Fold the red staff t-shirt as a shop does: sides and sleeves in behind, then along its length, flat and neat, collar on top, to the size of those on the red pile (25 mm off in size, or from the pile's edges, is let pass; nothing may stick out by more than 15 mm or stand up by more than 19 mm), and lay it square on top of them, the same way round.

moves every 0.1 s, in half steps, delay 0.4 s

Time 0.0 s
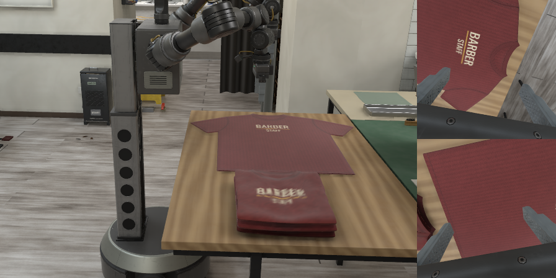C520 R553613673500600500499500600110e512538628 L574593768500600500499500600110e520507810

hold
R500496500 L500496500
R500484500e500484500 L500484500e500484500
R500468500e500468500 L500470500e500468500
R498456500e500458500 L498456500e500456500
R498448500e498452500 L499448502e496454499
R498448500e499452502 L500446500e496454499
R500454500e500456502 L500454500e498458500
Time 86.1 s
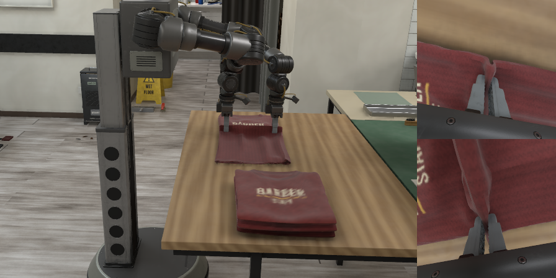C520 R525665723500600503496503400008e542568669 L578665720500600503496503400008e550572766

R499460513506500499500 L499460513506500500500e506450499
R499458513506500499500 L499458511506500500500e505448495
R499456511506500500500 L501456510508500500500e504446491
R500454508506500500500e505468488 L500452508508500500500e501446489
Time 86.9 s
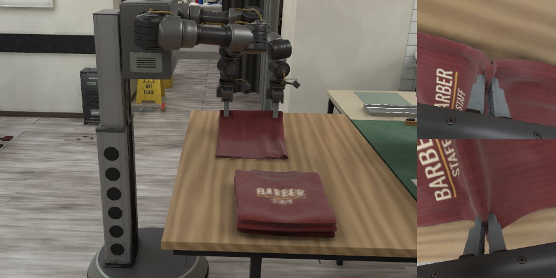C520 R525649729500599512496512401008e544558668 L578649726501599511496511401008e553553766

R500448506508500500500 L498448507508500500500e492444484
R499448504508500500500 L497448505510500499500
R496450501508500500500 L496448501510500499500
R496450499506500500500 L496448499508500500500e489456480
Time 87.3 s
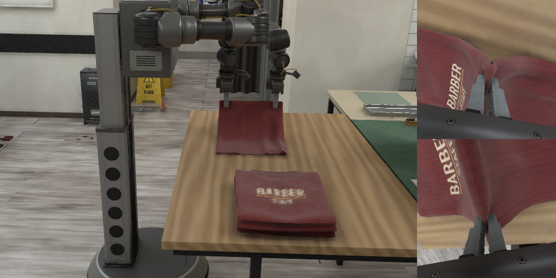C520 R525638730501598518496518402008e545551665 L577638728501599517496517401008e552541764

R498448499506500500500 L498450499508500500500e485450475
R495450497508500500500 L497450497508500500500e485456473
R497450495508500500500 L497450495508500500500e485462475
R496452493508500500500 L496450493508500500500e481456472
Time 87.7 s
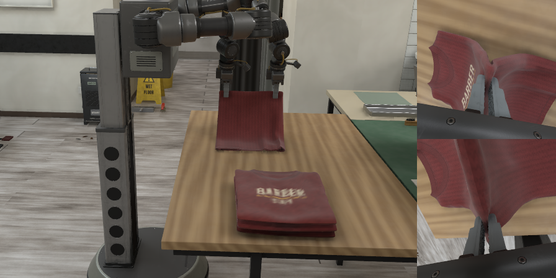C520 R525627731501597523496523403008e546545662 L577627729502597523496523403008e551531760

R496452491506500499500 L496452491508500500500e478456470
R496454491506500500500 L495454489506500500500e480462468
R496454491506500500500 L495454489506500500500
R495456489506500500500 L497456488506500500500
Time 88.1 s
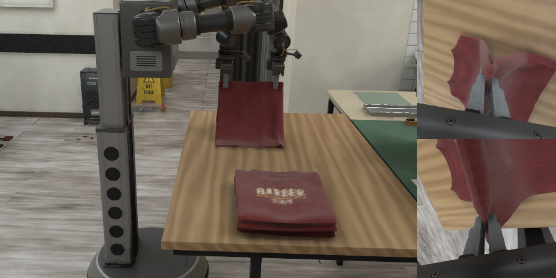C520 R524616730501596528496528404008e547538657 L576616728502596528496528404008e548522755

R497458488506500500500 L497458486508500500500e477474467
R497460486506500500500 L497460486508500500500e472468462
R496462484506500499500 L497462486506500500500e473470466
R497464486506500499500 L495462487506500500500
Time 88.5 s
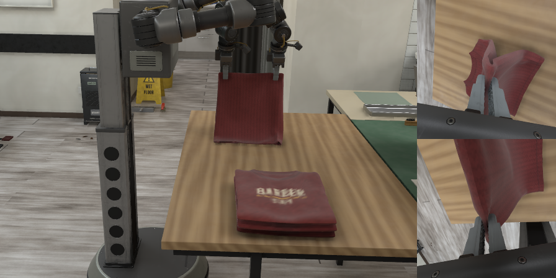C520 R523607728501595533496533406008e547532652 L576607726502595532496532405008e543513749

R495468487504498501500 L495466487
R497468488504500501500 L497468488504500499500
R497472488504500499500 L499472488504500499500
R497474488504500499500 L499474488504500499500
